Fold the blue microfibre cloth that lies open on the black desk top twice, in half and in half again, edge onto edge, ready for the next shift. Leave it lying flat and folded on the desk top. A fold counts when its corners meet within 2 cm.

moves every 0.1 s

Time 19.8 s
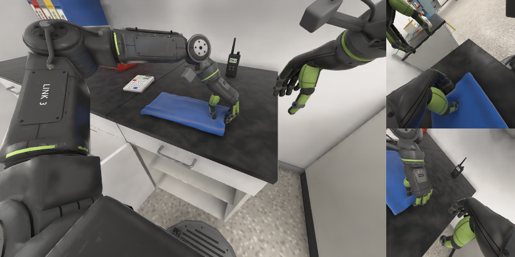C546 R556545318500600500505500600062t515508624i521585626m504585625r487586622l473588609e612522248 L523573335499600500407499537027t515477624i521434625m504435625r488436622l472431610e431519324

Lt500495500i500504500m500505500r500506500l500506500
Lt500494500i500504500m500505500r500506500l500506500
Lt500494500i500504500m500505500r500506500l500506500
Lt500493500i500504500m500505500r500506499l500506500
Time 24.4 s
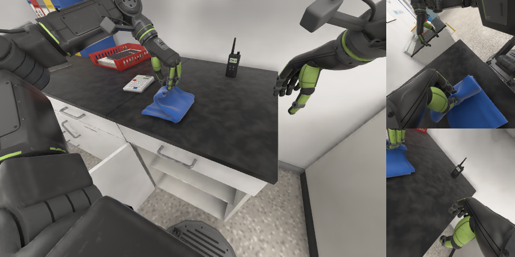C545 R558546322500600500504500600062t515508624i521585626m504585625r487586622l473588609e615523252 L477555357500600500407500536003t515469625i522450625m502452626r487453622l473452609e409524316

L477528508
L483525506
L487521504
L492515502
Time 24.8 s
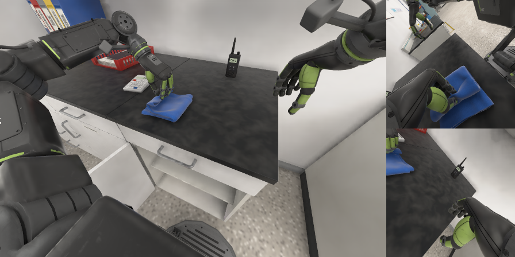C545 R559546322500600500504500600062t515508624i521585626m504585625r487586622l473588609e615523252 L471565360500600500407500536003t515469625i522450625m502452626r487453622l473452609e404530315

L495511501
hold
L500500499
hold
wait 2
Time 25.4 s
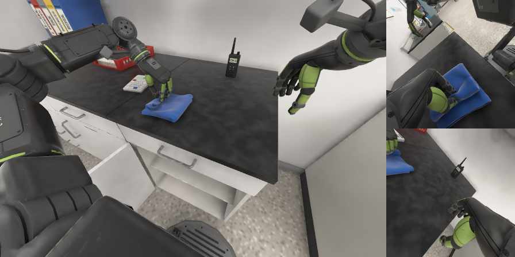C545 R559546322500600500504500600062t515508624i521585626m504585625r487586622l473588609e615523252 L469568360500600500407500536003t515469625i522450625m502452626r487453622l473452609e403531315

L506485497
L512472494
L520468490
L524472489
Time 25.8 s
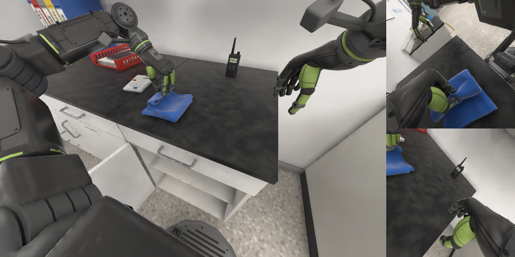C545 R559546322500600500504500600062t515508624i521585626m504585625r487586622l473588609e615523252 L474559358500600501407500536003t515469625i522450625m502452626r487453622l473452609e406527315

L521483491
L513495494
L500509499
L490518502
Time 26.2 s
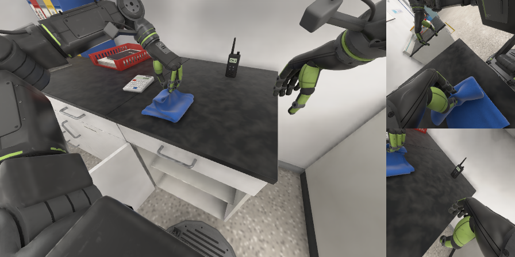C544 R557544319500600500505500600062t515508624i521585626m504585625r487586622l473588609e612521249 L478554354500600501407499537003t515469625i522450625m502452626r487453622l473452609e406522315

L485521504
L485520505
L489518504
L493514502
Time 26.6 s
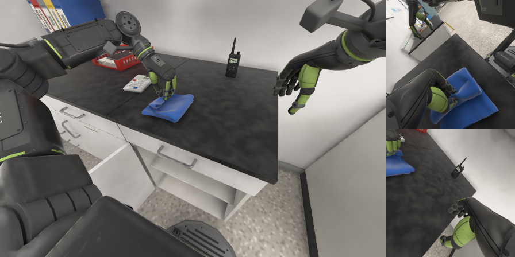C545 R558546322500600500504500600062t515508624i521585626m504585625r487586622l473588609e615523252 L473566359500600500407500536003t515469625i522450625m502452626r487453622l473452609e404529315

L497507500
hold
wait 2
Lt504467487r500499500l500499500
Lt503475491i498511495m502504497r500495500l499495501
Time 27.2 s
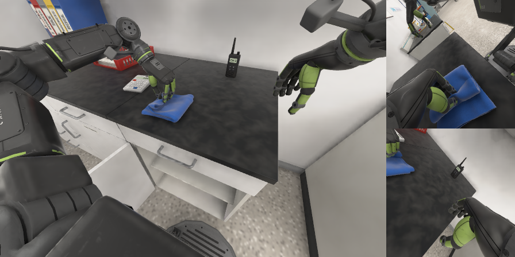C545 R559546322500600500504500600062t515508624i521585626m504585625r487586622l473588609e615523252 L472568359500600500407500536003t515469625i522450625m502452626r487453622l473451609e404530315

Lt501491497i499495500m502491500r500490500l498490501
Lt500503500i499486501m501486500r499479502l499485500
Lt500506500i500485499m501488499r500484501l500484500
Lt500508500i500487498m501487498r500490499l501490499
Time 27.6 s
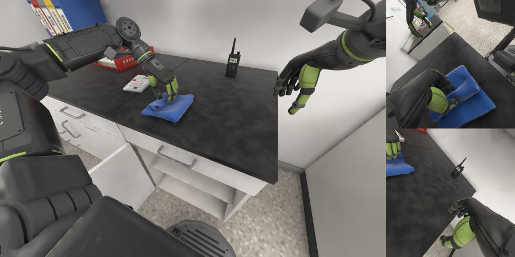C545 R559546322500600500504500600062t515508624i521585626m504585625r487586622l473588609e615523252 L472568359500600501407500536020t515471624i521436626m503438625r487434623l472434610e404530315

Lt500504500i500494499m501493499l501494499
Li500499500m500497500
L500497499t500506501i500495501m500495501r500494500l500493500
L497492500t500517500i500484500m500484500r501487501l500482500
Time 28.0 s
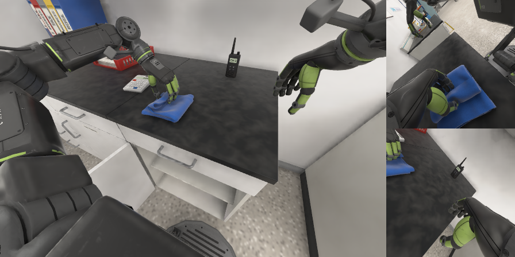C545 R559546322500600500504500600062t515508624i521585626m504585625r487586622l473588609e615523252 L472567359500600500407500536033t515477625i521429626m504429625r487429621l472427609e404530315

L494485501t500517500i500484500m500484500r501487501l501485501
L492479502i500489500m500488500r500487500l501491500
L492477502l500497500e502498501
L496484501e502499501
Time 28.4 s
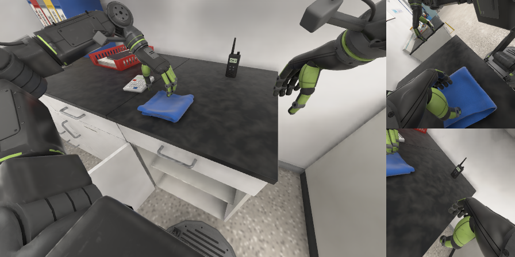C545 R560545319500600500504500600062t515508624i521585626m504585625r487586622l473588609e616523249 L471559358500600501407500537062t515492624i521415626m504414625r487414622l472413610e406528313

hold
hold
hold
hold
L498499502500500499500t500493500i500505500m500506500r500506500l500505500
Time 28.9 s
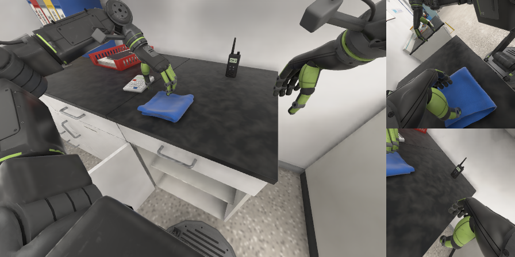C545 R558546322500600500504500600062t515508624i521585626m504585625r487586622l473588609e615523252 L469559361500600501407500536062t515492624i521415626m504414625r487414622l472412610e405528315

L495499508t500487500i500511500m500512500r500512500l500511500
L492500514499500498500t500487500i500511500m500512500r500512500l500510499
L490502519499500497500t501497500i500501500m500501500r500505500l500505499
L488505521499500497500t501488498i500506499m500503499r500504500l500504500
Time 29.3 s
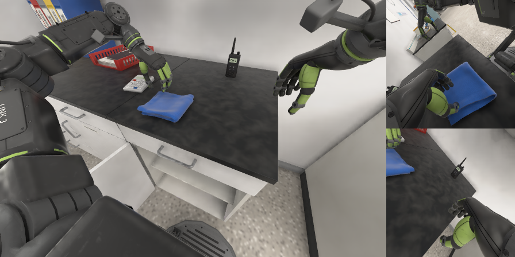C545 R559546322500600500504500600062t515508624i521585626m504585625r487586622l473588609e615523252 L465560368504600499407504536042t515481624i521424626m504424625r487425622l472424609e407529317

L488508520498500497500t500499500i500503500m500502500
L491514516499500496500t501489498i500510499m500506499l500502500
L494518511499500497500t500503501i500501500m500502500
L497518505499500498500
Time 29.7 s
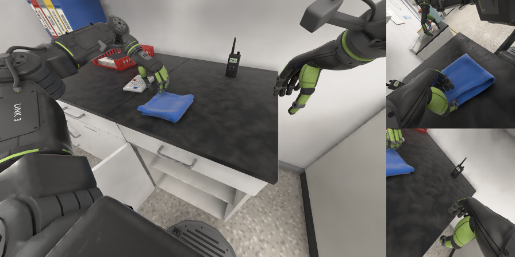C545 R558546322500600500504500600062t515508624i521585626m504585625r487586622l473588609e615523252 L461567375509600496407509536030t516474624i521431625m504429625r487428622l472426609e409532320

L499516501499500498500
L500511499500500498500
L500507499
hold
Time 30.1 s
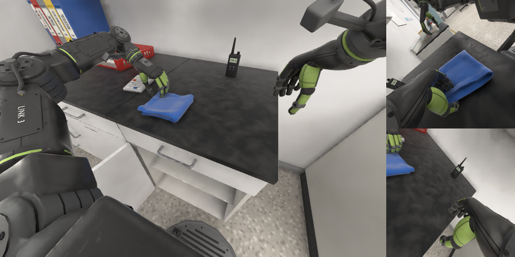C545 R559546322500600500504500600062t515508624i521585626m504585625r487586622l473588609e615523252 L461571375511599496408512536034t515478625i521429625m504428625r487428622l472426609e409534320

L500500499500500500500
hold
hold
L500499499t500497500i500503500m500503500r500503500l500503500
L499499499t500491498i500504499m500501500r500505500l500505500
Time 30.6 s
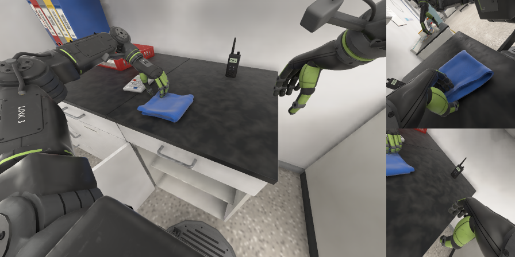C545 R559546322500600500504500600062t515508624i521585626m504585625r487586622l473588609e615523252 L461572375511599496408512536032t515476624i521430625m504430625r487429622l472428609e409534321

L499499499t501480495i500510498m500504499r500505500l500505500
L499499500t503471490i499515496m500507498r500504500l500504500
L499499500t503476491i499514496m500508498r500503500
Lt501487495i500509498m500507499r500504500l500504500
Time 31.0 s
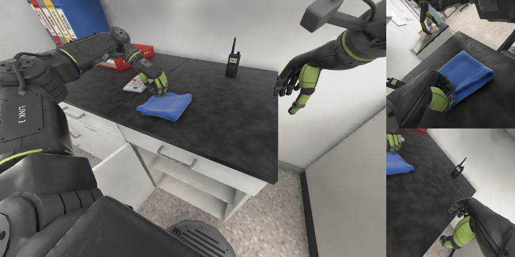C545 R559546322500600500504500600062t515508624i521585626m504585625r487586622l473588609e615523252 L460572375511599496408512536002t517455619i520440623m504437623r487435622l472433609e409535321

Lt500495499i500506499r500504500l500504500
Lt500499501i500505500m500501501r500504500l500504500
Lt499502502i500504500r500504500l501504500
Lt499503502i500503500m500501501r500504500l501504500
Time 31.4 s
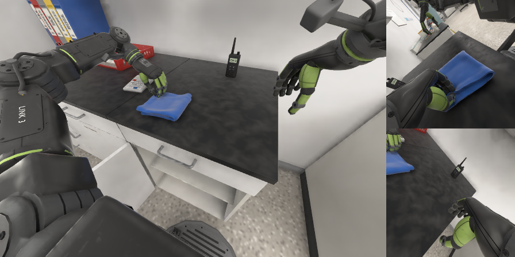C545 R559546322500600500504500600062t515508624i521585626m504585625r487586622l473588609e615523252 L460572375511599496408512536002t516457621i521441624m504438624r487440622l472438609e409535321

Lt499504502i500502500
Lt500504502r500503500l500503500
Lt500504501i500500501
Lt500503501r500502500
Lt500503501l500501500
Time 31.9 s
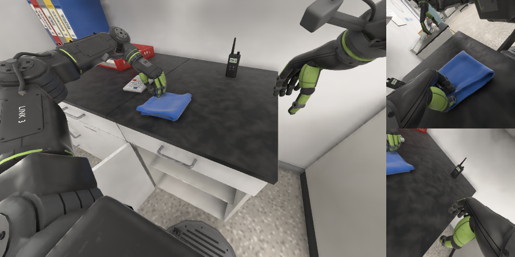C545 R558546322500600500504500600062t515508624i521585626m504585625r487586622l473588609e615523252 L460572375511599496408512536007t516462623i521441625m504439625r487443622l473442609e409534321

Li500499500
L500497499r500502499l500501500
L499494499
L498492499t500501501
L497493500
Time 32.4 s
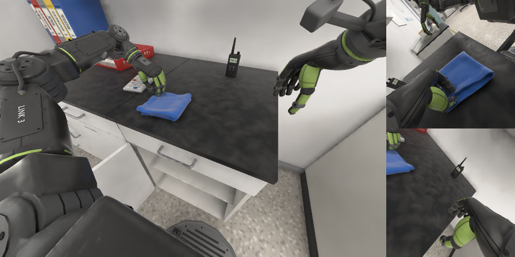C545 R559546322500600500504500600062t515508624i521585626m504585625r487586622l473588609e615523252 L460570375511599496408512536009t516464624i521440625m504439625r487445621l473443609e409534321

L497494500
L497496500t500506500i500495500m500497501r500490500l500493500
L497497500t500507500i500494500m500495501r500489500
Ll500492500
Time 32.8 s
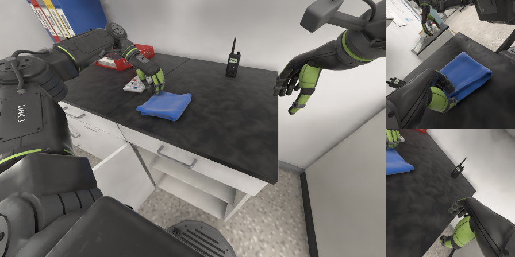C545 R559546322500600500504500600062t515508624i521585626m504585625r487586622l473588609e615523252 L458569376511599496408512536017t515469625i521437625m504436625r487437621l472438609e409534321

Lm500498500l500494500
hold
hold
L503497498501498502500
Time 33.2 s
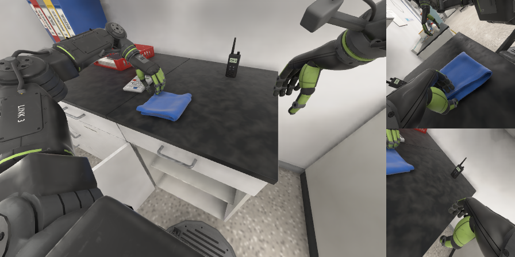C545 R559546322500600500504500600062t515508624i521585626m504585625r487586622l473588609e615523252 L458569376511599496408512536022t515471625i521434625m504435625r487434621l472432609e409534321

L505495496501497504500
L506499496502497504500
L506504496502497504500
L503506497
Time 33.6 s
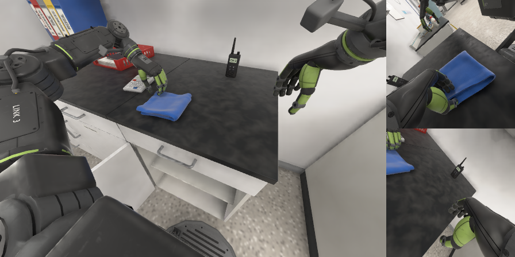C545 R559546322500600500504500600062t515508624i521585626m504585625r487586622l473588609e615523252 L460569375505600499406506532022t515471625i521434625m504435625r487434621l472432609e408532319

L501505498
L500503499
hold
hold
Lt500494500i500505500m500505500r500504500l500505500
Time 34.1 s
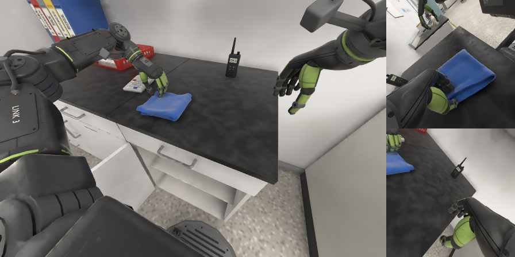C545 R559546322500600500504500600062t515508624i521585626m504585625r487586622l473588609e615523252 L460571375505600499405505532022t515471625i521434625m504435625r487434621l472432609e407533319

L500499499
Lt500494500i500505500m500505500r500504500l500505500
Lt500495500i500506500m500505500r500504500l500505500
Lt500495500m500505500r500504500l500505500
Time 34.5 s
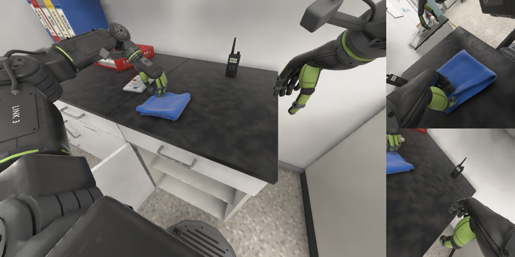C545 R559546322500600500504500600062t515508624i521585626m504585625r487586622l473588609e615523252 L460571375505600499405505532009t515465625i521440626m504440626r487439621l472438609e407533319

Lt500495500i500506500m500506500r500504500l500505500
Lt499495500i500506500m500506500r500504500l500505500
Lt499495500i500507500m500506500r500504500l500505500
Lt500493499i500508498m500506499r500505500l500505500
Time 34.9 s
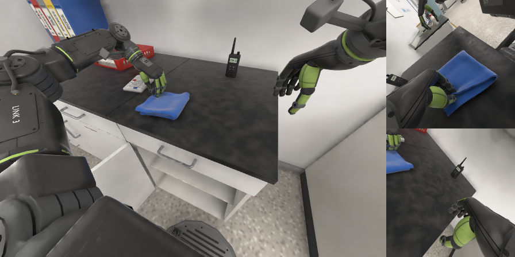C545 R559546322500600500504500600062t515508624i521585626m504585625r487586622l473588609e615523252 L460571375505600499405505532000t515461626i521445627m504446626r487444621l472444609e407533319

Lt500492499i500508498m500507499r500505500l501505500
Lt501492497m500504498r500507500l501505500
Lt501483494i498511496m501506497
Lt503474490i498516494m501508496l500502500
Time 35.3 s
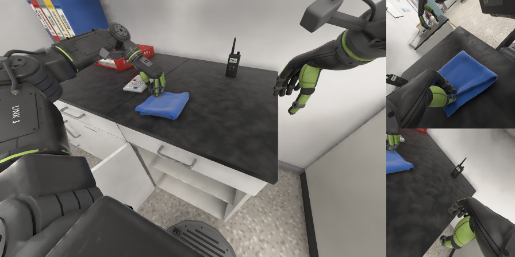C545 R559546322500600500504500600062t515508624i521585626m504585625r487586622l473588609e615523252 L460571375505600499405505532000t514461626i522448626m503449626r487451622l473450609e407533319

Lt503472489i498516494m501508496
hold
hold
L501497498
L501493499
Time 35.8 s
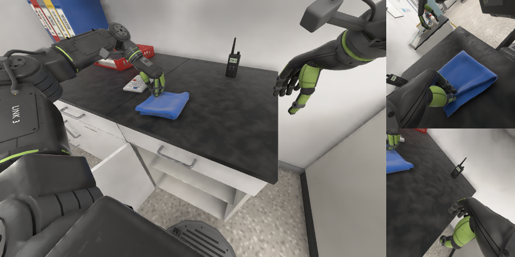C545 R559546322500600500504500600062t515508624i521585626m504585625r487586622l473588609e615523252 L460571375505600499405505532000t514460625i522448626m504449626r487452621l472451609e407533319

L499491499
L498492500
L497494500
L496496500
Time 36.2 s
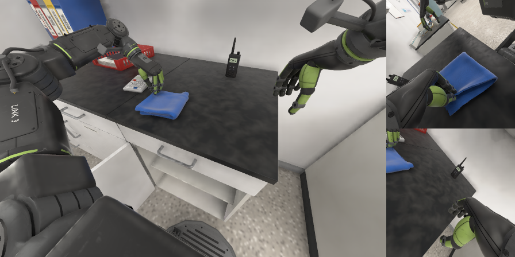C545 R559546322500600500504500600062t515508624i521585626m504585625r487586622l473588609e615523252 L459568375505600499405505532000t514459625i522448626m504449626r487453621l472451609e408532319

L497497500
hold
hold
hold
L500502499
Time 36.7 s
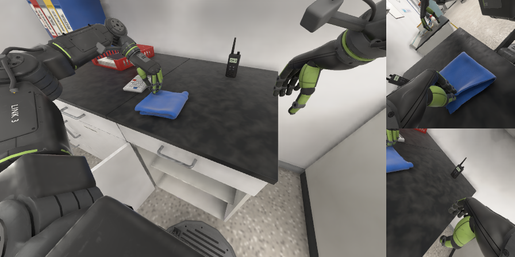C545 R559546322500600500504500600062t515508624i521585626m504585625r487586622l473588609e615523252 L458568376505600499405505532000t514459625i522448626m504449626r487453621l472451609e408532319

L499504499
Lt503481493i498510496m501504497r500497500l500497500
Lt502495497i499500499m500497498r500492500l499494500
Lt501505499i499491500m500492499l499489501
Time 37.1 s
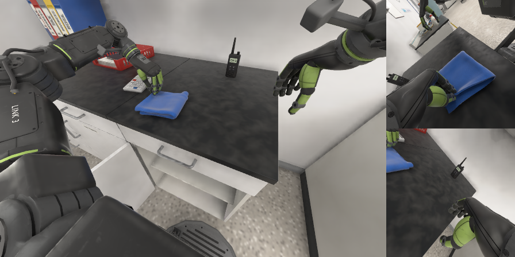C545 R559546322500600500504500600062t515508624i521585626m504585625r487586622l473588609e615523252 L458569376505600499405505532000t514459625i522447626m504448626r487451621l472450609e408532319

Lt501507499i499493499m500493499r500492500l500492500
Lt501508500i500494499m500494500r500494500l500495500
Lt500504500i500498499m500498500l501496499
Lt500501500i501500500
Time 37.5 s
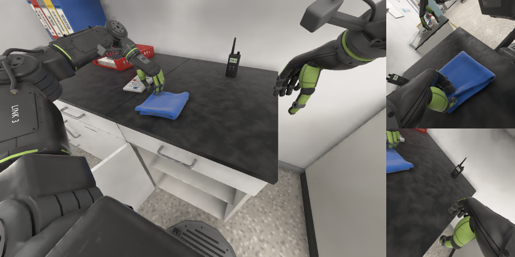C545 R559546322500600500504500600062t515508624i521585626m504585625r487586622l473588609e615523252 L458569376505600499405505532012t515467624i521439625m504440625r487441621l472440609e408532319

Lt500506500i500495500m500494500r500493500l500492500
L499495499t500507500i500493500m500493500r500492500l500492500
L497490500i500495500m500495500r500494500l500494500
L498483500t500511500i500489500m500490500r500489500l500489500
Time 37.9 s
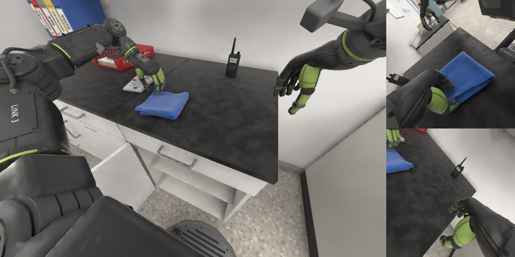C545 R559546322500600500504500600062t515508624i521585626m504585625r487586622l473588609e615523252 L457567376505600499405505532024t515473624i521434625m504434625r487433621l472431609e408532319

L501479496t500505500i500495500m500495500r500495500l500495500
L507477482500500502500t500515500i500485500m500485500r501488500l500485500
L512480468501500504500t500514500i500487500m500486500r500487500l500487500
L512487467502500504500i500489500r500488500
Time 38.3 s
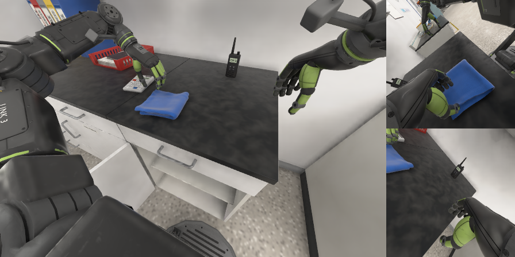C545 R559546322500600500504500600062t515508624i521585626m504585625r487586622l473588609e615523252 L459559369502600499405502532052t515487624i521419625m504419625r488420621l472415610e405529316

L510495474
L506499486500500501500
hold
hold
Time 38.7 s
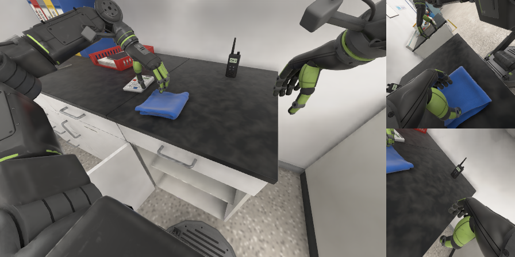C545 R560545319500600500505500600062t515508624i521585626m504585625r487586622l473588609e616523249 L464557360500600501405500532062t515492624i521415625m504414625r487414621l472412609e404528311

hold
L498499502499500499500t500493500i500506500m500506500r500506500l500506500
L496500506499499497500t500487500i500512500m500512500r500512500l500512500
L493501511499499495500t500487500i500512500m500512500r500512500l500511500
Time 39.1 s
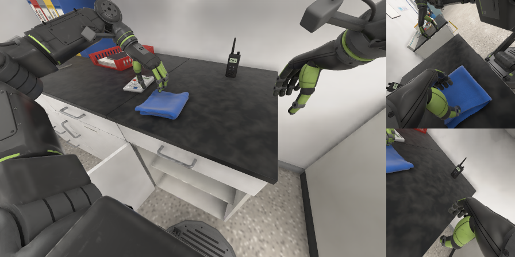C545 R560545319500600500505500600062t515508624i521585626m504585625r487586622l473588609e616523249 L463557362502600499405502532051t515486624i521421625m504420625r487420621l472419610e404529312

L490501515498499494500t500489500i500512500m500512500r500512500l500511500
L489503516498498493500t500491500i500505500m500507500r500505500l500504500
L490506517498498493500t500498500i500505500m500505500r500505500l500504500
L490510515498498493500t500497500i500503500m500504500r500504500l500504500
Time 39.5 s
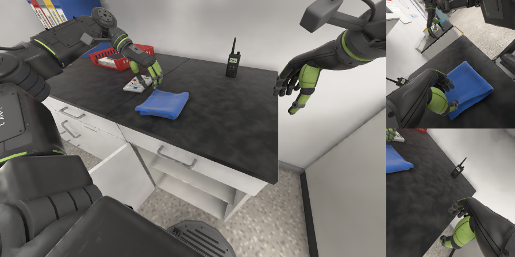C545 R559546322500600500504500600062t515508624i521585626m504585625r487586622l473588609e615523252 L457560371512599496405513529028t515475624i521431625m504432625r487430621l472428609e404531316

L492514512498498493500m500501500
L494517508498498493500t501490498i500505499m500502500
L496518504499498494500t500497499i500502500
L498516501499499495500t501492498i500505499m500503499
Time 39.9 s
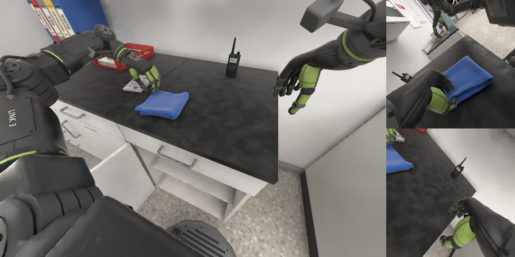C545 R559546322500600500504500600062t515508624i521585626m504585625r487586622l473588609e615523252 L454567375522597494406523526020t515469624i521436625m504434625r487434621l472432610e404536317

L499512499499499495500t500504501i500498500m501500500
L500509499499499496500m500499500
L501506499t499504502i500498501m500499501r500504500l500504500
L502501499500500499500t500496499i500503500m500501500r500506500l500506500
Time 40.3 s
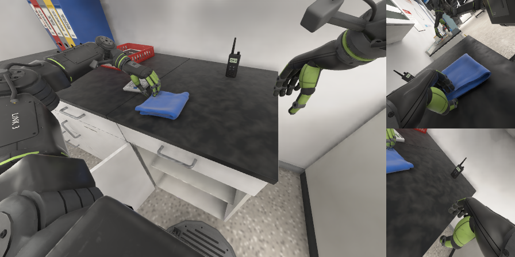C545 R559546322500600500504500600062t515508624i521585626m504585625r487586622l473588609e615523252 L454572376528596492407529524022t515472624i521435625m504434625r487435621l472433610e403539317

L503499498t500495500i500503500m500504500r500504500
L504498498i500504500m500505500r500502500
L503498498t500497500i500504500r500504500l501503500
L504498498t500496500i500504500m500504500
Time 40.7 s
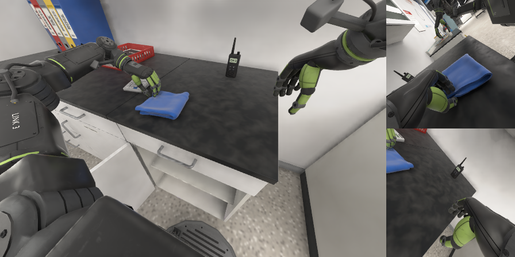C545 R560545319500600500505500600062t515508624i521585626m504585625r487586622l473588609e616523249 L457572373529595492408530525012t515467624i521440625m504439625r487440622l472438610e405538315

L504498498t500494498i500502499m500501499r500504500l500504500
L504498498t501484495i499507498m500504499r500503500l500504500
L503498498t503476490i499512496m500506498r500503500
L502498498t503478490i499512496m500506498
